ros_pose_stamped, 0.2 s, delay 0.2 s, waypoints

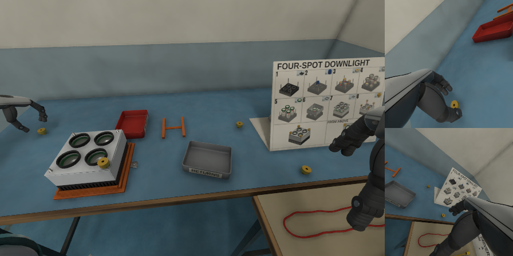R 399 -93 250, 0 0 -100, 100 0 0, 96, tips 15 -12 123, 21 106 124, 4 106 125. L 329 758 68, 0 0 -100, -99 -17 0, 45, tips 15 -17 125, 21 -77 125, 4 -77 125. Base. Camera 201 39 438, 67 35 -66, 46 -89 0
right_pose: {position: {x: 0.3991, y: -0.0926, z: 0.2505}, orientation: {x: 0.707, y: 0.707, z: 0.000, w: 0.000}}
right_gripper: {position: 0.0960}
right_thumb: {thumb_x: 0.0150, thumb_y: -0.0119, thumb_z: 0.1231}
right_index: {index_x: 0.0212, index_y: 0.1056, index_z: 0.1243}
right_middle: {middle_x: 0.0040, middle_y: 0.1062, middle_z: 0.1253}
left_pose: {position: {x: 0.3288, y: 0.7578, z: 0.0683}, orientation: {x: 0.764, y: -0.645, z: 0.001, w: 0.001}}
left_gripper: {position: 0.0451}
left_thumb: {thumb_x: 0.0155, thumb_y: -0.0170, thumb_z: 0.1247}
left_index: {index_x: 0.0214, index_y: -0.0771, index_z: 0.1251}
left_middle: {middle_x: 0.0040, middle_y: -0.0772, middle_z: 0.1253}
base: {forward: 0.0000, left: 0.0000, turn_left: 0.000}

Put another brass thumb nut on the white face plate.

right_pose: {position: {x: 0.3992, y: -0.0926, z: 0.2504}, orientation: {x: 0.707, y: 0.707, z: 0.000, w: 0.000}}
left_pose: {position: {x: 0.3384, y: 0.7786, z: 0.0483}, orientation: {x: 0.794, y: -0.608, z: 0.002, w: -0.001}}
left_gripper: {position: 0.0452}
left_thumb: {thumb_x: 0.0162, thumb_y: -0.0178, thumb_z: 0.1247}
left_index: {index_x: 0.0214, index_y: -0.0763, index_z: 0.1251}
left_middle: {middle_x: 0.0040, middle_y: -0.0764, middle_z: 0.1252}
base: {forward: 0.0001, left: -0.0005, turn_left: 0.000}
